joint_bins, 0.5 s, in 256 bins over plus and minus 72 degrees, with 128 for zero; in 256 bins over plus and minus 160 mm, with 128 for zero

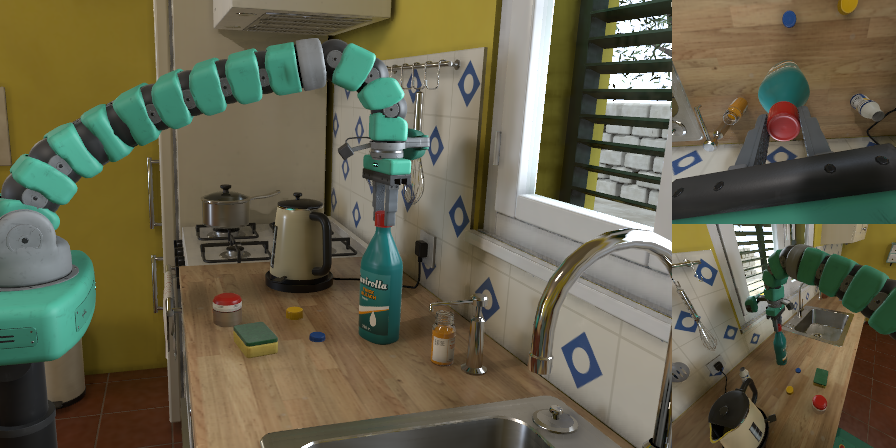R joints -16 20 15 4 -16 34 -23, 707 -100 257, 0 0 -100, -16 99 0, 34. Torso joints 442. Camera 291 -1172 496, 28 94 -22, 96 -28 3

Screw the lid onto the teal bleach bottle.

129 128 127 126 128 131 128 56 128
